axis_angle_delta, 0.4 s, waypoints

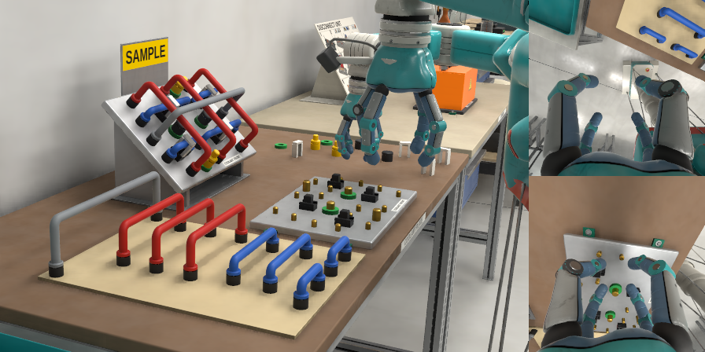R 370 -367 84, 0 0 -100, -52 85 0, 44, tips 0 -29 123, 29 0 123, 0 29 124, -29 0 123. L 398 299 255, 0 -1 -100, 71 -71 0, 70, tips 0 42 123, 41 0 123, 0 -41 123, -41 0 123. Base. Camera 543 1217 477, 1 -96 -27, -100 -2 3

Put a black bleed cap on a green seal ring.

right position: -5.1 -14.2 0.1; rotation: 0.00 0.02 1.00 7.6; gripper: 4.5; thumb: 0.0 0.0 0.0; index: 0.1 0.0 0.0; middle: 0.0 0.1 0.0; ring: 0.0 0.0 0.0
left position: 0.0 0.0 0.0; thumb: 0.0 0.0 0.0; index: 0.1 0.0 0.0; middle: 0.0 -0.1 0.0; ring: -0.1 0.0 0.0
base: 0.0 0.0 0.0
